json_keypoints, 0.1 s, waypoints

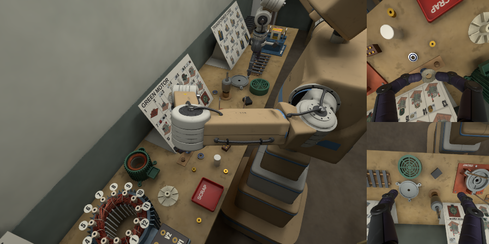R 283 -227 219, 0 0 -100, 0 100 0, 126, tips 0 -72 146, 0 72 146. L 384 287 98, 0 0 -100, 48 87 0, 24, tips 0 22 130, 0 -19 130. Base. Camera 99 709 862, 38 -54 -76, -87 -49 -9
{"right": {"points": [282.5, -227.0, 338.7, 283.1, -300.2, 218.7, 283.0, -154.1, 218.6], "thumb": [0.0, -72.5, 145.8], "index": [0.0, 72.0, 146.3]}, "left": {"points": [383.5, 287.2, 217.7, 394.4, 306.7, 97.8, 373.0, 268.2, 97.7], "thumb": [0.0, 22.0, 130.0], "index": [0.0, -18.7, 129.9]}, "base": [0.0, 0.0, 0.000]}

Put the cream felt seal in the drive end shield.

{"right": {"points": [282.0, -227.4, 339.0, 283.0, -300.3, 218.9, 283.0, -154.2, 219.1], "thumb": [0.0, -72.4, 145.8], "index": [0.0, 72.6, 146.4]}, "left": {"points": [341.2, 242.6, 233.2, 345.4, 256.9, 113.3, 337.5, 228.6, 113.2], "thumb": [0.0, 19.3, 128.8], "index": [0.0, -15.5, 128.8]}, "base": [0.5, 0.0, 0.000]}
